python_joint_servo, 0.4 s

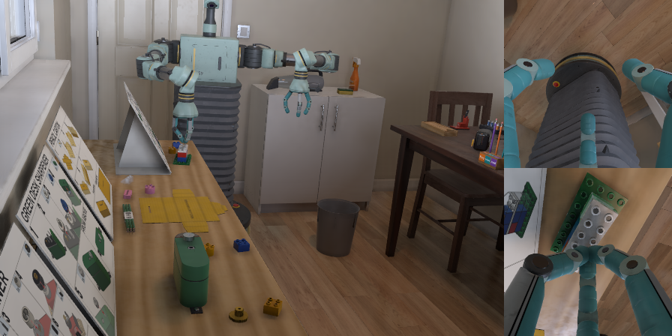R joints 84 13 -84 52 -132 110 100, 638 -111 85, 0 0 -100, 10 100 0, 0, tips 0 -6 146, 4 3 147, -5 3 146. L joints 90 83 -82 129 -125 118 1, 331 395 156, 0 0 -100, 99 -11 0, 76, tips 0 46 147, 39 -23 147, -40 -23 146. Torso joints 250. Base. Camera 2674 -160 598, -95 15 -29, 13 99 7
right.servo_j([1.470, 0.219, -1.470, 0.913, -2.311, 1.912, 1.740])
right.gripper.move(0.000)
right.move_thumb(0.000, -0.006, 0.146)
right.move_index(0.004, 0.003, 0.147)
right.move_middle(-0.005, 0.003, 0.146)
left.servo_j([1.566, 1.440, -1.436, 2.259, -2.187, 2.059, 0.017])
left.gripper.move(0.076)
left.move_thumb(0.000, 0.046, 0.147)
left.move_index(0.039, -0.023, 0.147)
left.move_middle(-0.040, -0.023, 0.146)
torso.move(0.250)
base.move(0.000, 0.000, 0.000)

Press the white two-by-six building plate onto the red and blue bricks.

right.servo_j([1.456, 0.222, -1.469, 0.904, -2.313, 1.895, 1.736])
right.gripper.move(0.049)
right.move_thumb(0.000, 0.025, 0.123)
right.move_index(-0.032, -0.019, 0.108)
right.move_middle(0.031, -0.018, 0.109)
left.move_index(0.040, -0.023, 0.147)
left.move_middle(-0.039, -0.022, 0.147)
